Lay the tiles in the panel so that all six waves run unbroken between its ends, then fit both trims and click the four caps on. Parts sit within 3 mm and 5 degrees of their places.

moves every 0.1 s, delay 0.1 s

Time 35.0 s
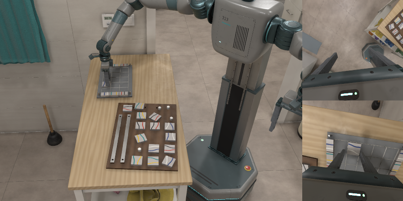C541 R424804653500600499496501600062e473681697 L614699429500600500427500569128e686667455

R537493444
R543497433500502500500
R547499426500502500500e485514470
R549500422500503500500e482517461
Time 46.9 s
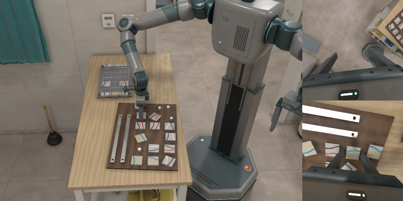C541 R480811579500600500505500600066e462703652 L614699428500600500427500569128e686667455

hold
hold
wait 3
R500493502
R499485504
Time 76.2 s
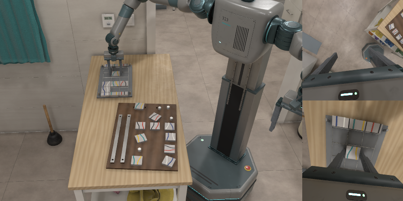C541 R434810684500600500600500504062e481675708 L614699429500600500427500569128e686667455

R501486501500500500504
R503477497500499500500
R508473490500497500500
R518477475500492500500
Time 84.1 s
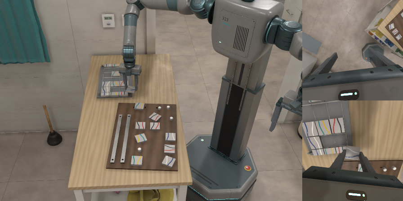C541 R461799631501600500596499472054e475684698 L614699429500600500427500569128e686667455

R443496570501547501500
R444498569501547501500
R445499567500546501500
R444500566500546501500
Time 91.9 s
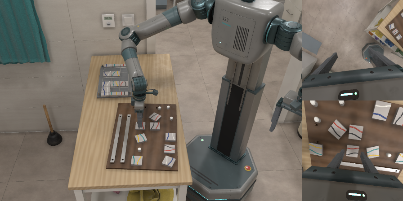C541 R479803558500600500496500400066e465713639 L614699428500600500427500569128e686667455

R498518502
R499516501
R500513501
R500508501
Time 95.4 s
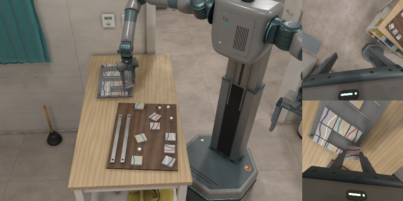C541 R459800641500600500590500544054e478677703 L614699429500600500427500569128e686667455

R486500562501454500500
R486500562500454500500
R486499562500454500500
R486499562500455501500
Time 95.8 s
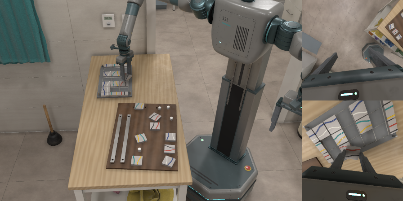C541 R453800665500600500548500588054e484670712 L614699429500600500427500569128e686667455

R487502555500460501500
R490506545501467501500
R493510530501477500500
R497512517501486500500
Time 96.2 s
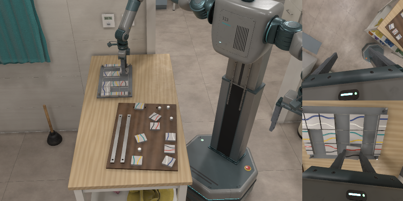C541 R449801683500600500505500600054e488666716 L614699429500600500427500569128e686667455

R499510506
R500506502
R501502501
hold
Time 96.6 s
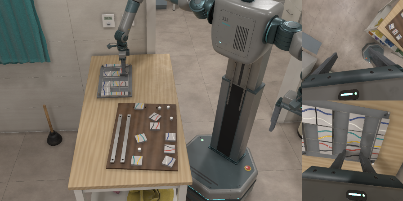C541 R448805685500600501497499600054e487667715 L613699429500600500427500569128e686667455

hold
R501499500
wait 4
R502499499499499500500
hold
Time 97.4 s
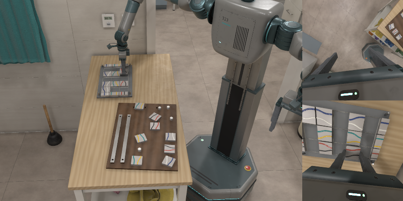C541 R449805685500600501497499600054e487667715 L614699429500600500427500569128e686667455

hold
R501499501500500500500
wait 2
R501498500
R501500500
R501504500
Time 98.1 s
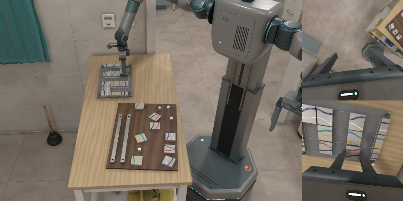C541 R449805685500600500496500600054e487667715 L614699429500600500427500569128e686667455

R502508500
R502511499
R501510498
R500507498
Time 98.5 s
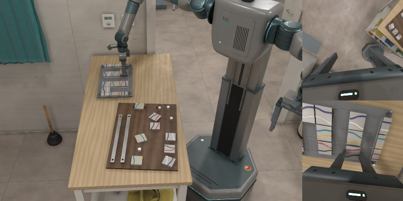C541 R449807685500600500496500600054e486669714 L614699429500600500427500569128e686667455

R500504500
hold
R501500500500500500514
R501499500500500500508
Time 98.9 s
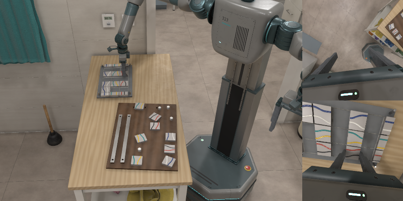C541 R449810685500600500496500600054e485670713 L614699429500600500427500569128e686667455

hold
hold
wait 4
R501493500
R501487499
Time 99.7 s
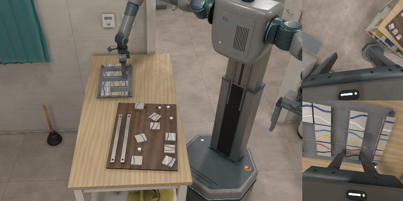C541 R449810685500600500496500600062e485670713 L614699429500600500427500569128e686667455

R502478495500499500500
R506474489500498500504
R513478474500494500500
R520486458500490500500
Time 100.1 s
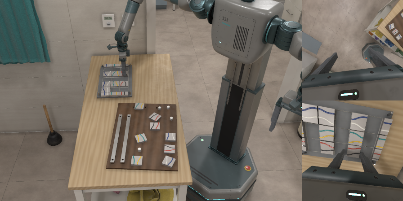C541 R449805684500600500496500600062e487667715 L614699429500600500427500569128e686667455

R530494442500487500500
R536498432500484500500
R537499427500483500500
R535499427500483500500
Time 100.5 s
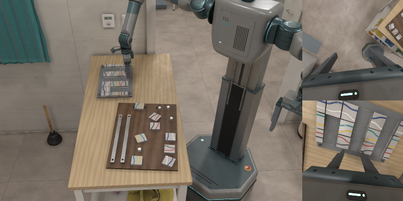C541 R456801669500600500484500599066e485668713 L614699429500600500427500569128e686667455

R534498426499483500500
R537497425499483500500e475531463
R539498424499483500500e473532456
R539498423500483500500e471534447
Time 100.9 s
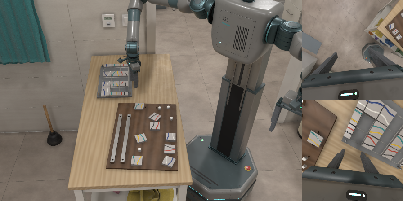C541 R469801640500600500462500592066e478678704 L614699429500600500427500569128e686667455

R539499423500483500500e472536440
R539499423500482500500e474537434
R538498425500482500500e478536431
R537497428500483500500e482533429
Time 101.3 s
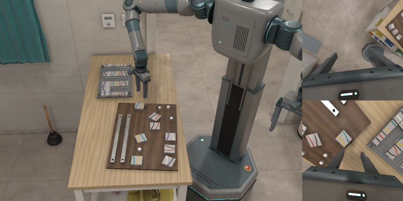C541 R482800613500600500444499583066e468690685 L614699428500600500427500569128e686667455

R535496430499483500500e486528427
R533497433499484500500
R528499443500486500500
R523501455500489499500
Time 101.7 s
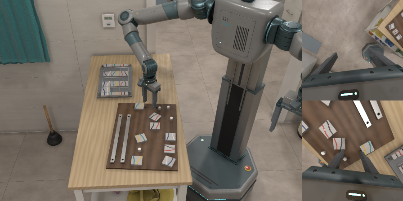C541 R493799589499600500428499570066e463700661 L614699428500600500427500569128e686667455

R515505471500493499500
R509507484499496500500
R504508494
R502506499
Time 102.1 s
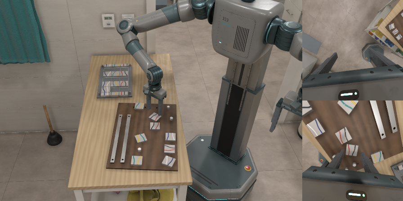C541 R499800576500600501422500562066e462705647 L614699428500600500427500569128e686667455

R501504501
hold
hold
hold
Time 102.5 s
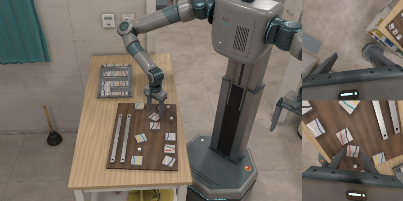C541 R500803575500600500421500562066e463706646 L614699428500600500427500569128e686667455

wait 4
R500499502
hold
hold
hold
R500505502
R500510503
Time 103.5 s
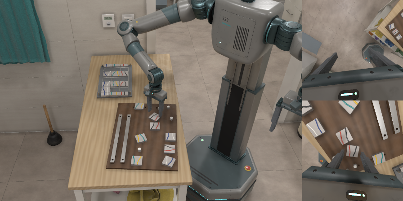C541 R500803575500600500421500562066e463706646 L614699428500600500427500569128e686667455

R501515503
R501517502
R501516501
R500513501
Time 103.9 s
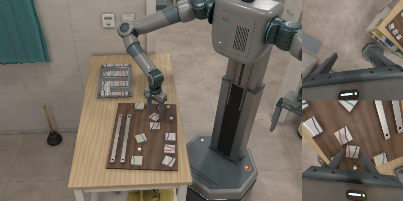C541 R500807576500600500421500562066e463708646 L614699428500600500427500569128e686667455

R500508501
R500504501
hold
R500500501
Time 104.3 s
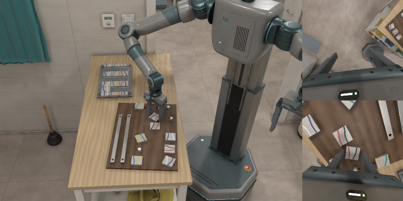C541 R500811576500600500421500562066e464710646 L614699428500600500427500569128e686667455

R500500501500500500480
hold
hold
R500499501
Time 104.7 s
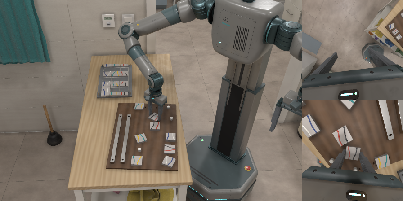C541 R500811576500600500421500562054e464710646 L614699428500600500427500569128e686667455

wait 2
R501493501
R501486501
R499475504500503500500
R495468509500508500500
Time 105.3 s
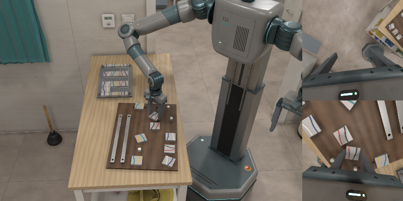C541 R500808576500600500421500562054e464710646 L614699428500600500427500569128e686667455

R486471518500519500500
R478480527500529499500
R471490536500538499500
R468496542500543500500
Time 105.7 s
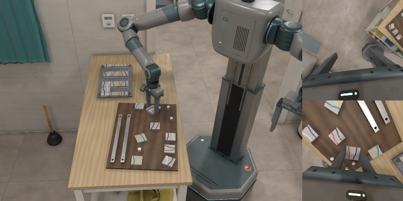C541 R495800582500600500438500578054e463704654 L614699428500600500427500569128e686667455

R466499544500546500500e506483548
R465499543500547501500
R466499544500547500500
R467500544500547500500
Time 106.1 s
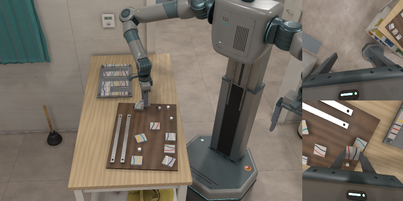C541 R484799597500600500487500599054e465699670 L614699429500600500427500569128e686667455

R468500544500547500500
R469501544500547501500
R468501545500546501500
R466501544500546501500
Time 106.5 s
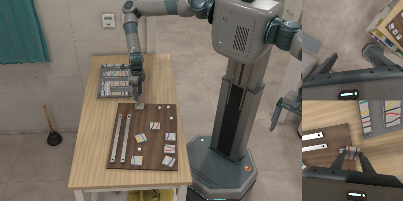C541 R473800612500600500542500591054e469692685 L614699428500600500427500569128e686667455

R465500545500547500500
R465499545500547500500
R466498546500546500500
R468498545500545501500
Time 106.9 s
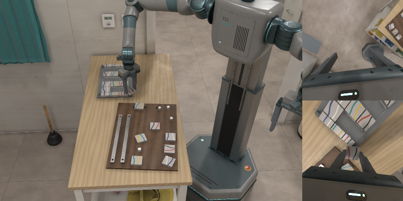C541 R461800627500600500584500554054e473686695 L614699428500600500427500569128e686667455

R472500539500539501500
R478504531500533501500
R486509519500522500500
R492512510500513500500
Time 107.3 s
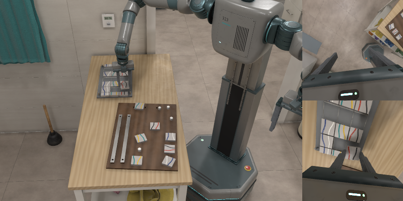C541 R452801640500600500599500512054e476681701 L614699429500600500427500569128e686667455

R497511504500506500500
R500507502
hold
hold
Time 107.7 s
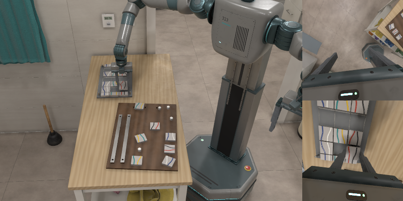C541 R450805641500600500600500504054e476682701 L614699428500600500427500569128e686667455

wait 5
R501499500
hold
hold
R501502500
R501506500
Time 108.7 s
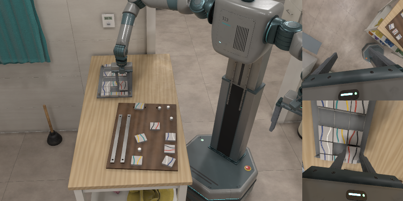C541 R450805641500600500600500504054e476682701 L614699429500600500427500569128e686667455

R501510500
R501511501
R500509501
R500506501
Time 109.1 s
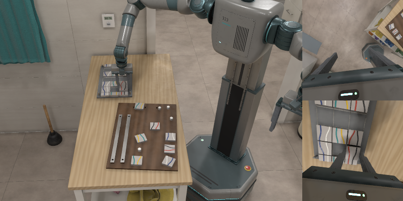C541 R450808641500600500600500504054e476684700 L614699429500600500427500569128e686667455

R500503501
R501501501500500500514
R501500501500500500508
hold
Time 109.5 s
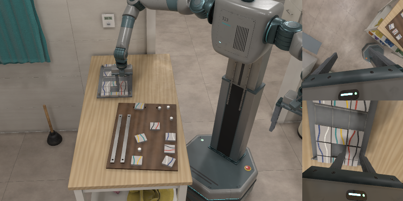C541 R450810641500600500600500504062e476685699 L614699429500600500427500569128e686667455

hold
hold
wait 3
R501493500
R501486500
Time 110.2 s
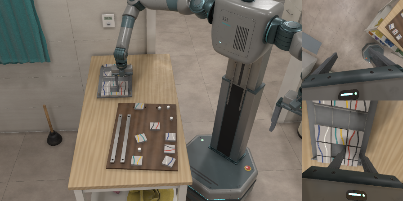C541 R450810641500600500600500504062e476685699 L614699429500600500427500569128e686667455

R503477497500499500500
R506474490500497500505
R515478474500492500500
R524486458500486500500e490508483
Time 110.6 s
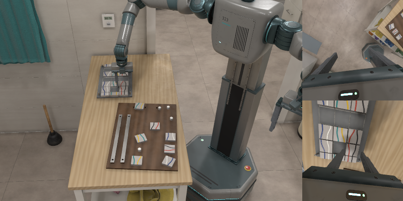C541 R451803639500600500600500506067e476682701 L614699429500600500427500569128e686667455

R534495442500480500497
R539499431500476500500
R543499425500475500500
R544498422500474500500
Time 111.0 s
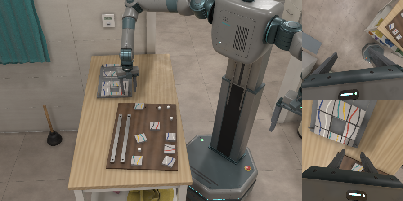C541 R462801619500600500596500529064e472687693 L614699428500600500427500569128e686667455

R543498421500474500500e482535436
R543499420500474500500e484534429
R544500420500474500500e488533423
R546500420500475500500e492531419
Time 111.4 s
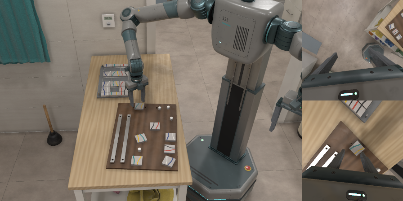C541 R476801592500600500583500556064e466699673 L614699428500600500427500569128e686667455

R545499420499474500500e497527415
R545499420499474500500
R545498421499474500500
R546498422500474500500
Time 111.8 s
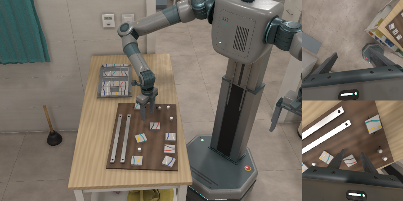C541 R489801568500600500564500576064e464709645 L614699428500600500427500569128e686667455

R545499423500474500500
R543498423500475500500
R543497425499475500500
R541496429499476500500
